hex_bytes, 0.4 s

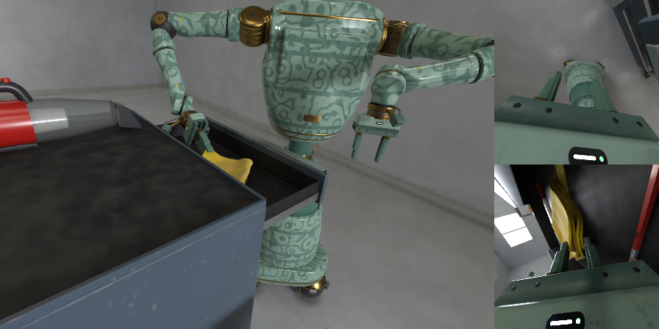R -101 349 758, 52 51 -68, -32 86 40, 28. L 373 296 691, -1 100 -2, -98 -1 18, 56. Camera 1241, 3 45 89, 100 -8 0

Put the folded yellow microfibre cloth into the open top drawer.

81488B6FB7E17FF7FEBDB8269F08E17998F5B46FFC
